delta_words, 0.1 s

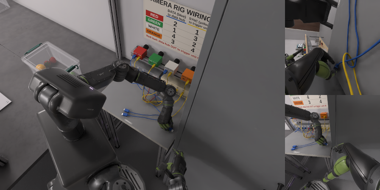R 101 950 312, -44 78 44, 71 0 70, 96, tips 15 -12 123, 21 106 124, 4 106 125, -13 107 122, -28 104 102. L 141 1065 532, 46 81 -37, 73 -11 68, 7, tips 13 -30 123, 16 -61 124, 7 -43 68, -10 -41 61, -22 -40 55. Base. Camera 1085, -1 81 58, 100 1 0

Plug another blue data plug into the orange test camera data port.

R right 0 tipaway 0 L left 1 down 2 tipaway 0 close 4t503496500i500500500m500500500r500500500l500500500 B500500500
